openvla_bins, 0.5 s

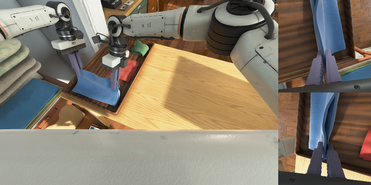R -121 -34 521, -22 71 67, 37 -58 73, 10. L -315 -106 564, -6 77 64, -37 58 -73, 7. Base. Head 0 60. Camera 512, 0 -50 -87

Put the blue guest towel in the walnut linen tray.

133 125 151 132 129 127 11 132 127 149 131 129 128 9 128 128 128 128 128
